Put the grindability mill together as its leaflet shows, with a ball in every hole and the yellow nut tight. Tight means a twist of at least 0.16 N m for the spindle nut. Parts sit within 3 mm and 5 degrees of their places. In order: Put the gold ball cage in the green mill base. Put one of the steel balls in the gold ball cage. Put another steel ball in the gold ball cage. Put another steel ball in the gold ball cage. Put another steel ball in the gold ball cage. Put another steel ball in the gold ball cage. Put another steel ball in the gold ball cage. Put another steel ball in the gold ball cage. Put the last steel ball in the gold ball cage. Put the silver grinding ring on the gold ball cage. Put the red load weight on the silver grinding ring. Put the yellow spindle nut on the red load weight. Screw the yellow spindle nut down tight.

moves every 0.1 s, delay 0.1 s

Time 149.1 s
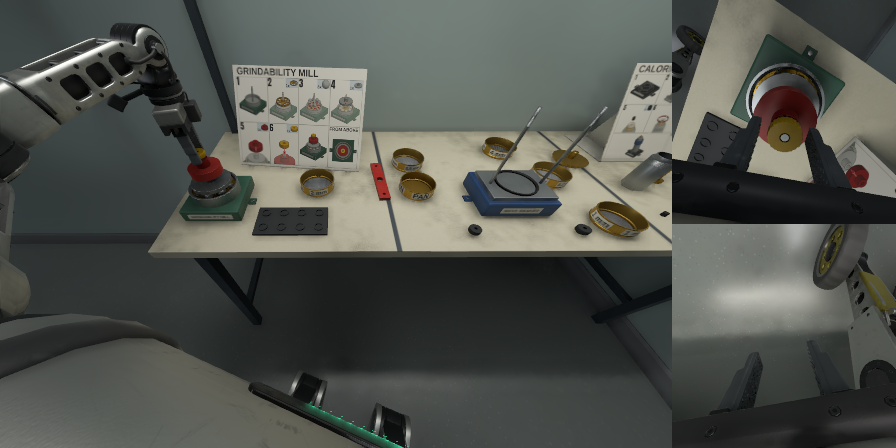C549 R581700215496598520402500482050e558589168 L415580372500600499452501588050e396534304

L500500500500468500500
hold
hold
L500500500500500500474
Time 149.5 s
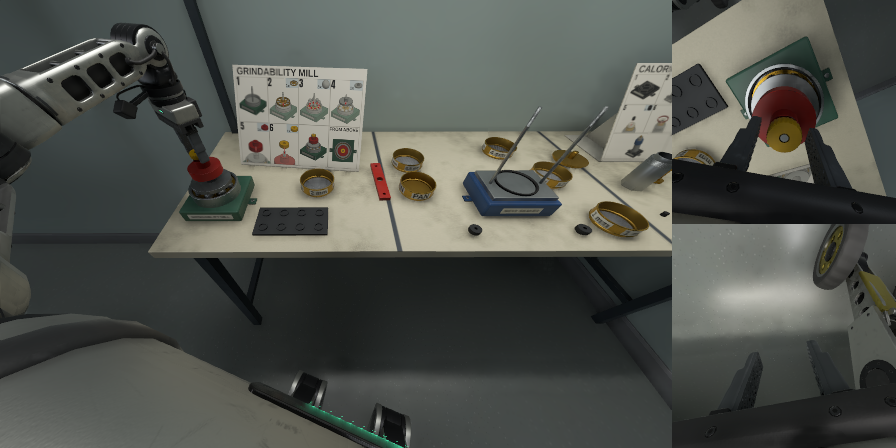C549 R581700215496598520402500482050e558589168 L415580372500600499423501564050e396534304

hold
hold
hold
L500500500500504500500
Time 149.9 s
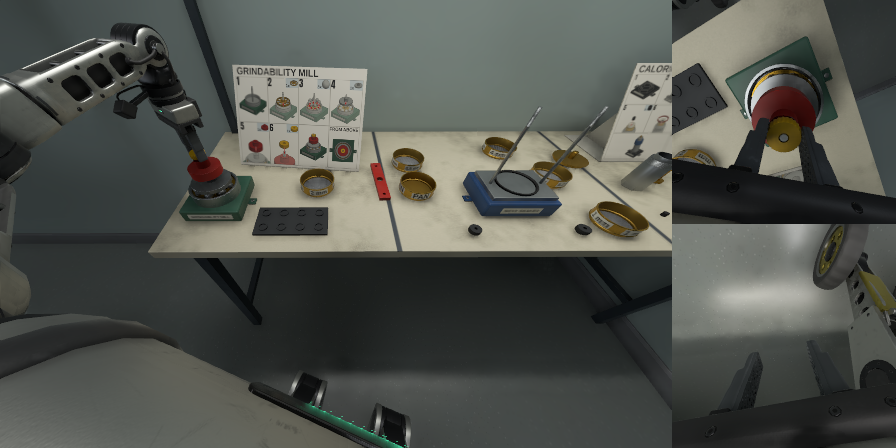C549 R581700215496598520402500482050e558589168 L414580372500600499423501563034e396534304

L500500500500523500500
L500500500500543499500
L500500499500553499500
L501500499500554499500
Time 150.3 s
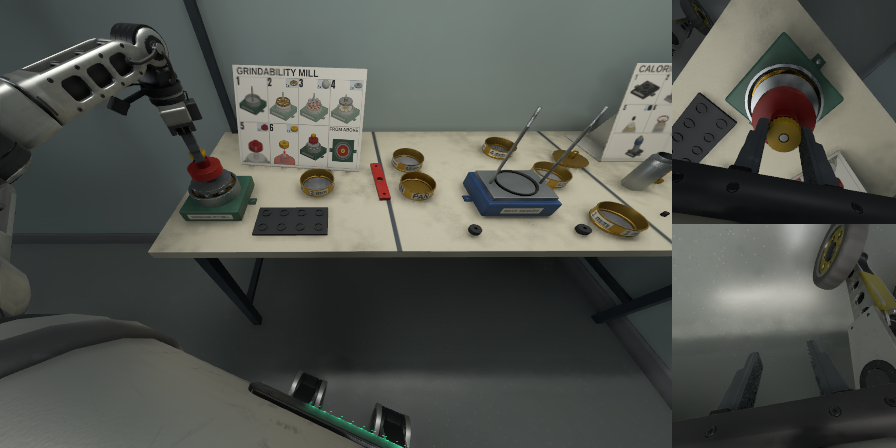C550 R581700215496598520402500482050e558589168 L414580372500600499466501594034e396534303

L501500499500554499500
L501500499500555499500
L501500499499555499500e500495501
L501500499499554499500
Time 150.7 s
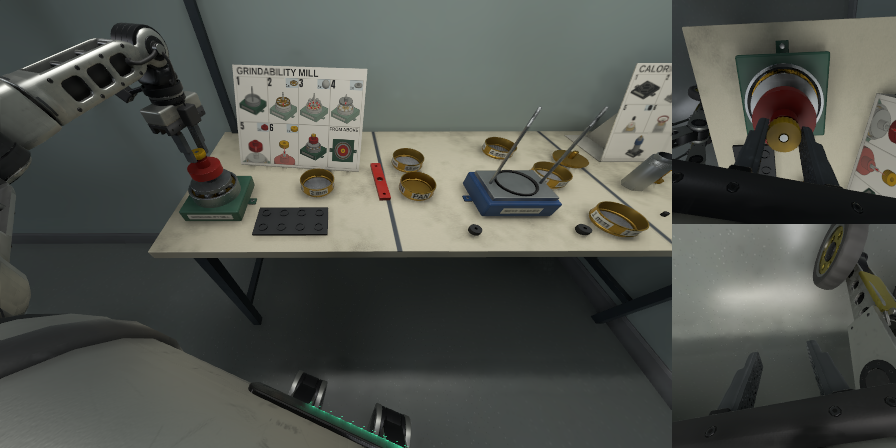C550 R581700215496598520402500482050e558589168 L414580372499600500546501589034e396533303

L501500499499554499500
L500500499499555499500
L500500499499555499500
L500500499499554499500
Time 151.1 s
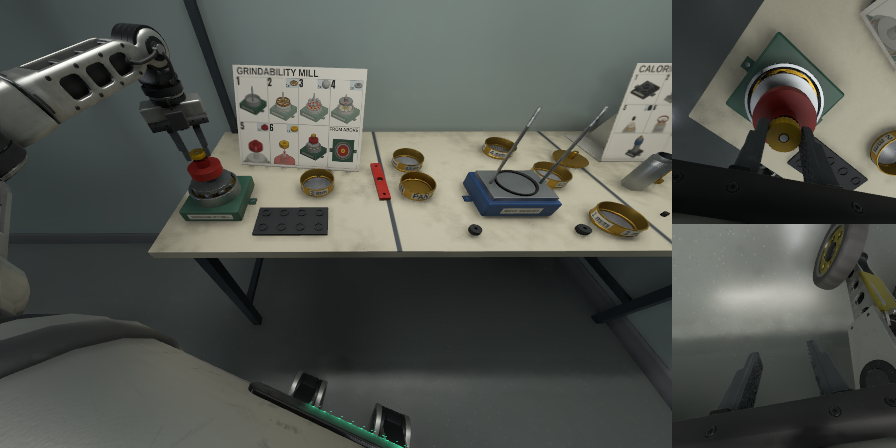C550 R581700215496598520402500482050e558589168 L414580373500600500596500527034e396533303

L500500499499554499500
L500500499499554499500
L500500499499554499500
L500500499499554499500
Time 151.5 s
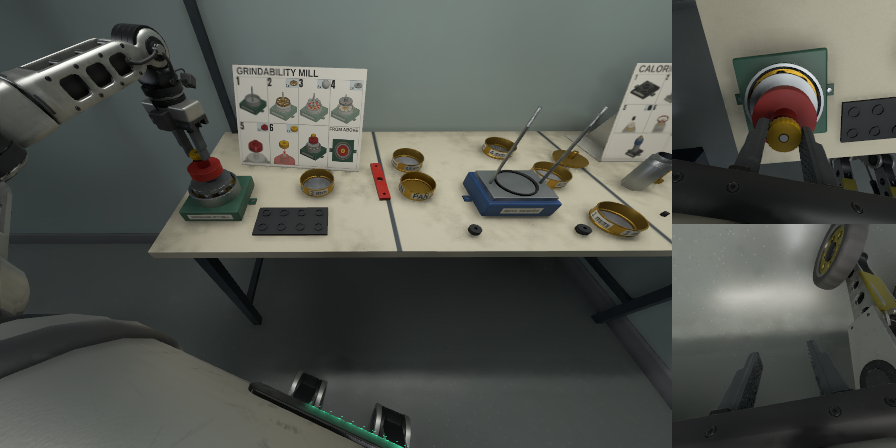C550 R581700215496598520402500482050e558589168 L415580372500600500586500448034e395533303

L500500499499555499500
L500500499499555499500
L500500499499554499500
L500500499499554499500
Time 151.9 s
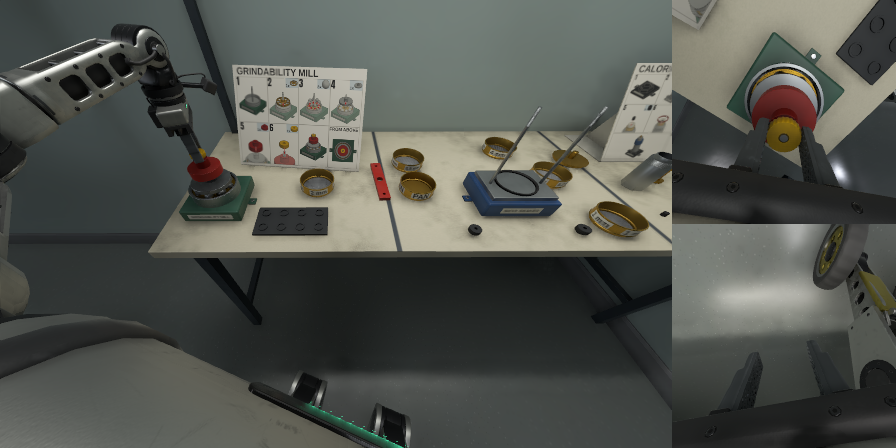C549 R581700215496598520402500482050e558589168 L415580372500600500520500402034e395533303

L500500499499554499500
L500500499499554500500
L500500499499555500500e500495501
L500500499499556500500
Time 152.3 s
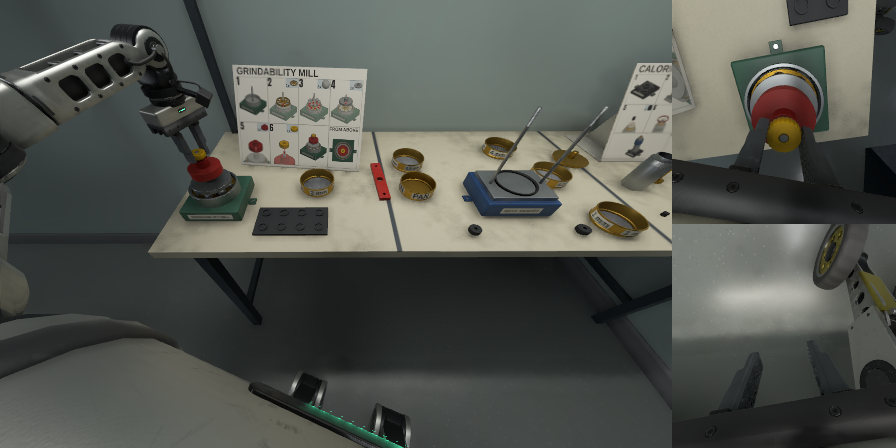C550 R581700215496598520402500482050e558589168 L414580372500600500444500417036e395532303

L500500499499557500500
L500500499499557500500
L500500500500556500500
L500500500500553499500
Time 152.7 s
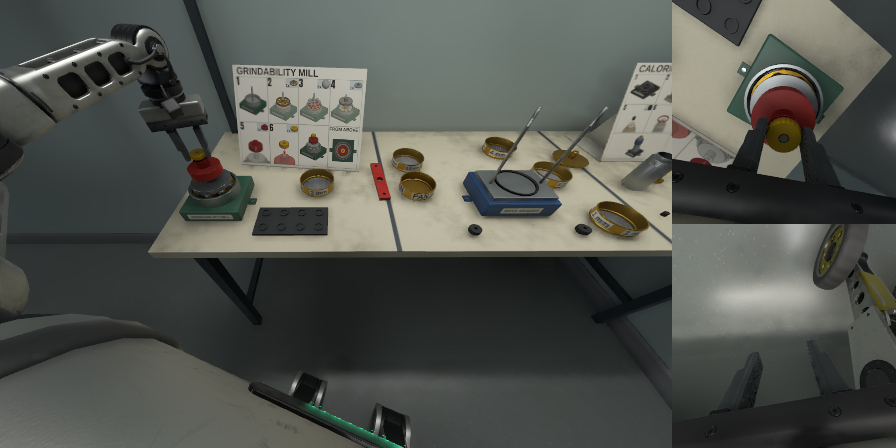C549 R581700215496598520402500482050e558589168 L415580372500600499401500485035e395532303

L500500500500533500500
L500500500500513500500
hold
hold
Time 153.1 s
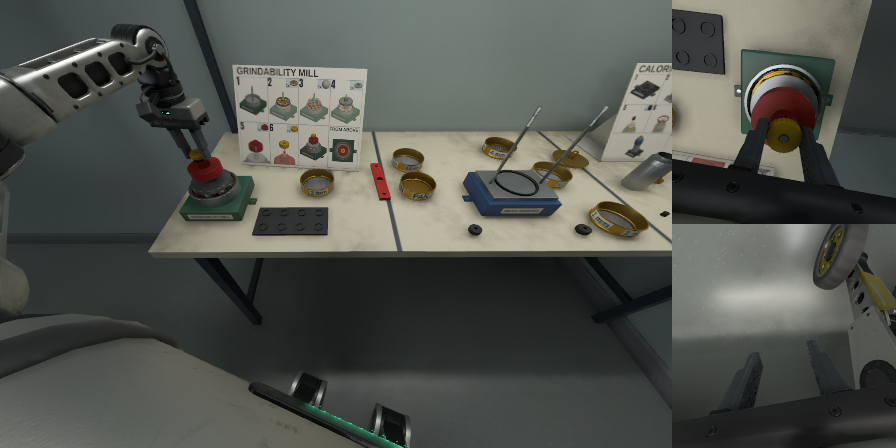C549 R581700215496598520402500482050e558589168 L414580372500600499401500513035e395532303

L500500500500502500515
hold
hold
hold
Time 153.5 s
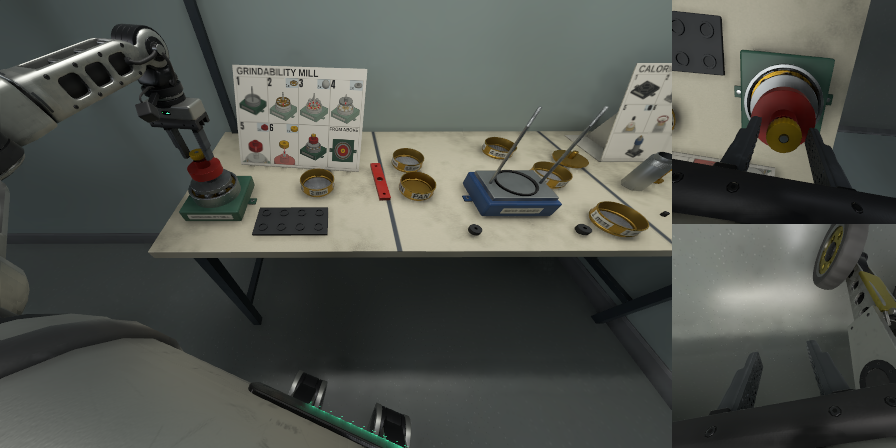C549 R581700215496598520402500482050e558589168 L415580372500600499401500514050e395532303

L500498500
L500488500
L501478500501499500500
L503472499505495500500
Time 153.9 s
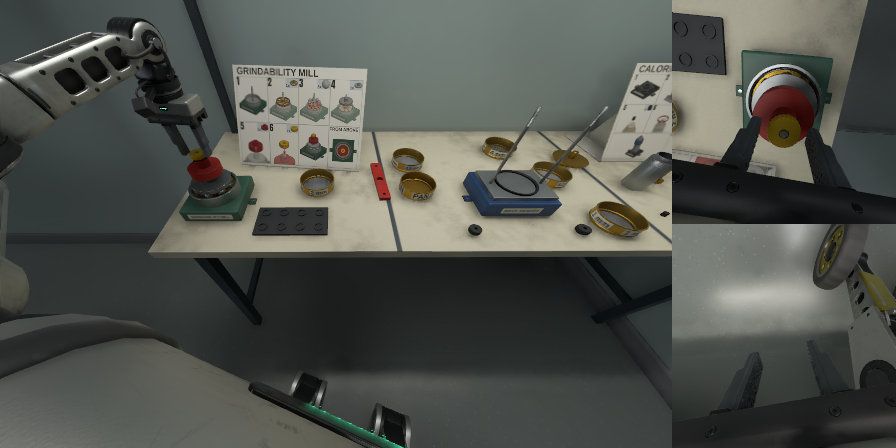C549 R581700215496598520402500482050e558589168 L415575372500600500401500514050e396531304

L505471498509491501500
L507471497511488501500
L508472497512487501500
L508472497513487500500
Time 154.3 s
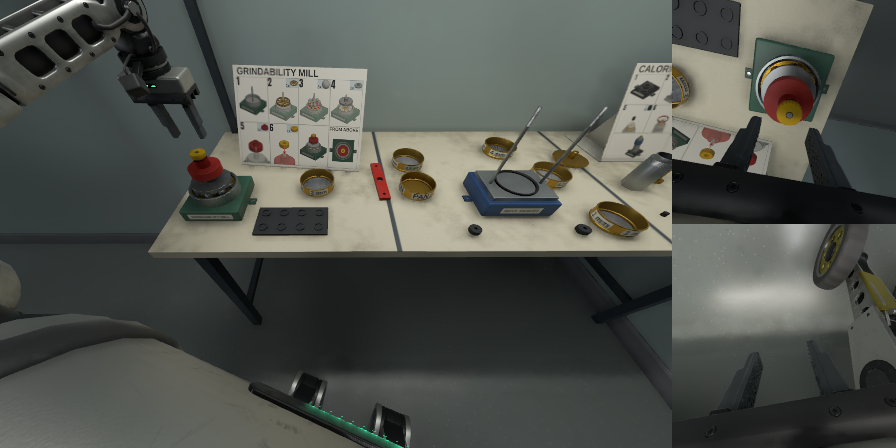C549 R581700215496598520402500482050e558589168 L417563371498599515400498497050e391528299

L507472497513487500500
L506473496513487501500
L506475496512488501500
L505480497509490500500
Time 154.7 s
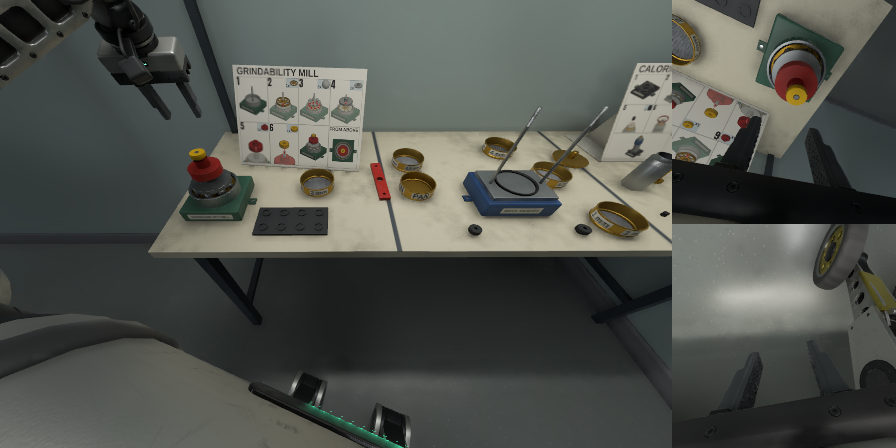C549 R581700215496598520402500482050e558589168 L420551369492594534403500478050e388527295

L504486499506493500500
L502493500
hold
L500500500500500500500
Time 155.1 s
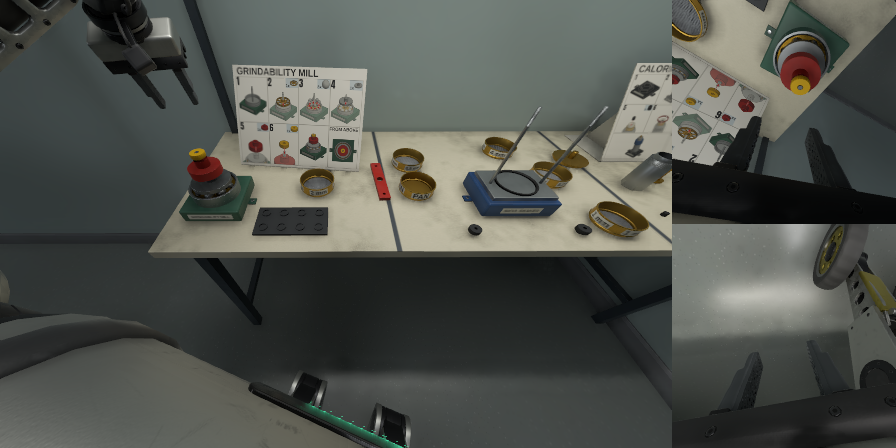C549 R581700215496598520402500482050e558589168 L421547369490592538404501472050e388527295

hold
hold
hold
hold
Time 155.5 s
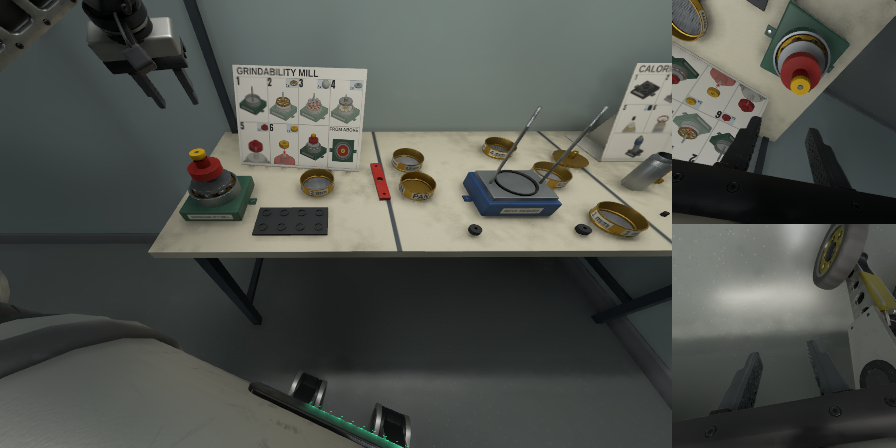C549 R581700215496598520402500482050e558589168 L421547369489592538404501471050e388527295

hold
hold
hold
hold
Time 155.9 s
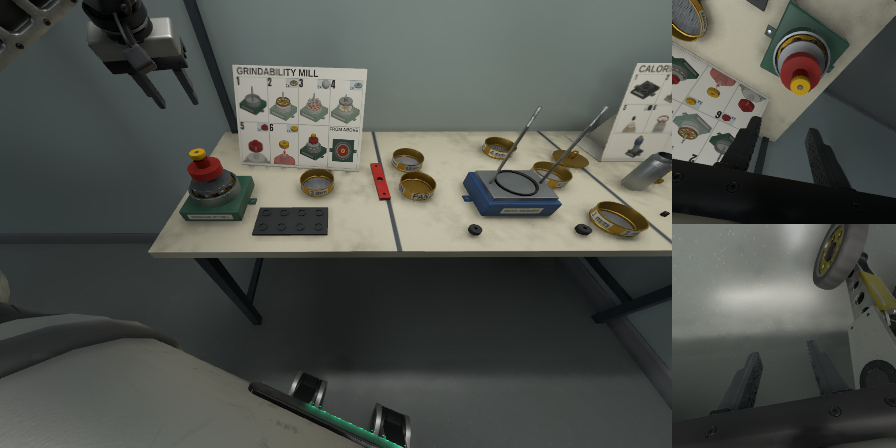C549 R581700215496598520402500482050e558589168 L421547369490592538404501471050e388527295

done
